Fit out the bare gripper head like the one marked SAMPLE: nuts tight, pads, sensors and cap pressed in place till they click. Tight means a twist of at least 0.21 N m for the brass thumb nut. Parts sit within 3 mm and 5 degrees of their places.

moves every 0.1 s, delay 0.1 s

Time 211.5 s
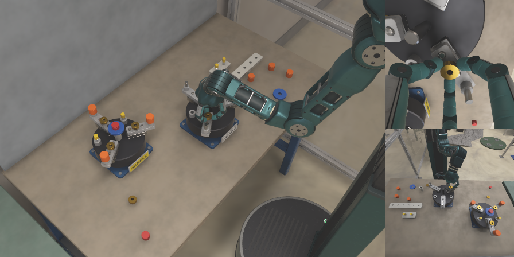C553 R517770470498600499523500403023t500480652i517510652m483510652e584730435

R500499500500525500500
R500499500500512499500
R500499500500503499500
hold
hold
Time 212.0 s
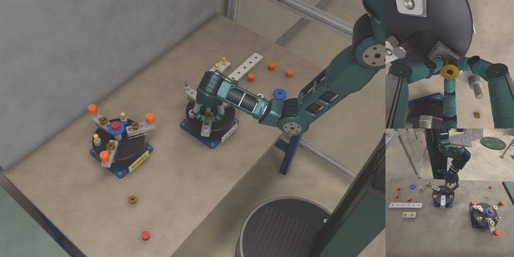C553 R517770470499600500494500400023t500480652i517510652m483510652e578728435

R500500500t500503498i496498498m504498498
Rt500499500i499500500m500500501
Ri501500500m499501500
Rt500499500i501501500m498501500
Rt500498500i502501500
Rm498501500
Rm499500500
Rt500499500
Rm499500500
Ri501500500
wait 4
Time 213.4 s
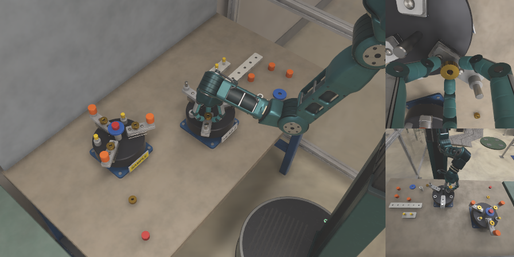C553 R517770470498600500494500400031t500476652i521512653m479512652e578728435

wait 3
R500500500500493500500
R500500500500481500500
R501500500500472500500
R501500500500475501500
R500499501500487501500
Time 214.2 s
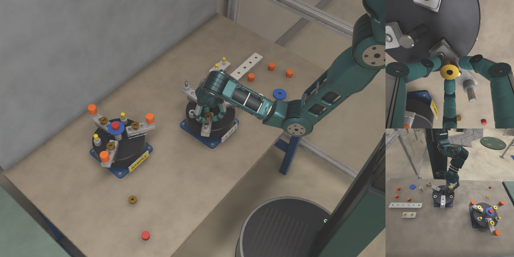C553 R517770469499600499523499403031t500476652i521512653m479512652e582730435

R500499501
hold
hold
hold
R500500500
hold
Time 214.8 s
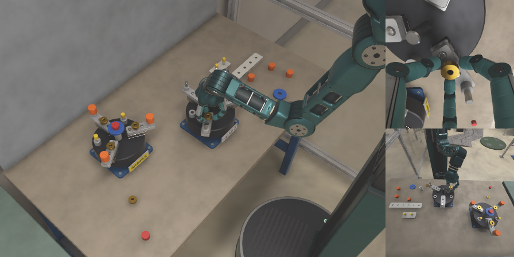C553 R517770470498600499529500404031t500476652i521512653m479512652e584730435

hold
Rt500505500i495497500m504498500
hold
Rt500505500m504498500
Rt500501499i498499499m501499499
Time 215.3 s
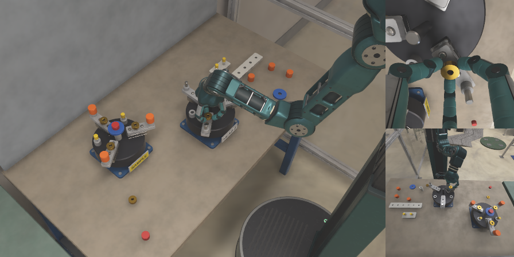C553 R517770470498600499529500404025t500480653i518511653m482511653e584730435

Rt500504498i494496497m505497498
Rt500507497i491495495m509495496
hold
Ri491495496
hold
Rt500504498i494497497m505497497
hold
hold
Rm505497498
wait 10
R500500500500507500500
R500500500500519500500
R500500500500529500500
R500500500500525499500
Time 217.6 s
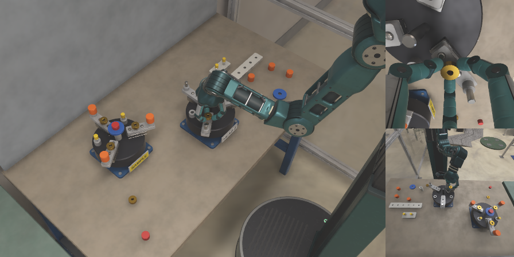C553 R517770470498600499517500401024t500480652i518510652m482510652e582730435

R500499500500513499500
hold
hold
Rt500503499i495497498m504498498
Rt500501500i498499500m502499500
Rt500499500i501500500m499500500
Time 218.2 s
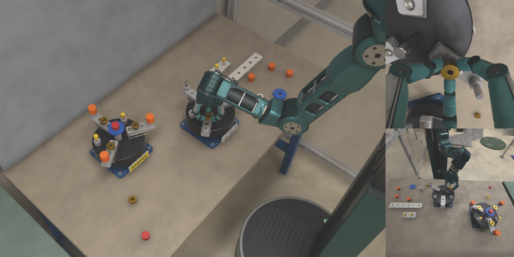C553 R517770470499600500494500400025t500480652i518510653m482511652e578728435

Rt500499500i501501500m499501500
Rt500498500i502501500m498501500
hold
hold
Rt500499500
Rt500499500
Rt500499500i501500500
Rt500499500
hold
hold
Rm499500500
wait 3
R500500500500493500500
R500500500500481500500
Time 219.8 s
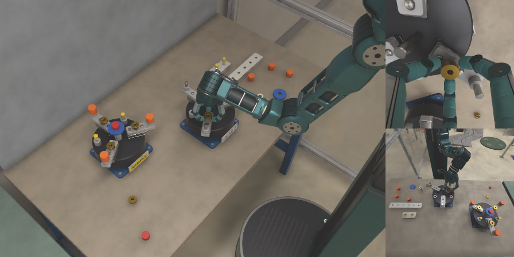C553 R517770470499600500495500400031t500476653i521512653m479512653e578728435

R501500500500472500500
R501500500500469501500
R500500500500468501500
R500500500500468500500
R500500500500475500500
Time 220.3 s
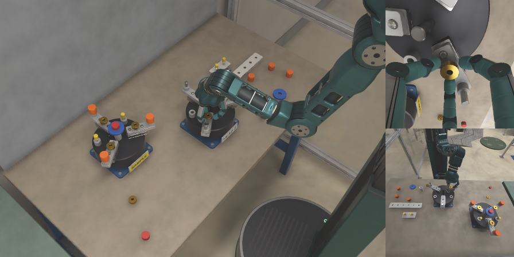C553 R517770470499600499545499411031t500476653i521512653m479512653e585730435

R500500501500488501500
hold
R500500500500500500500
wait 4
Rt500505500i495497500m505497500
hold
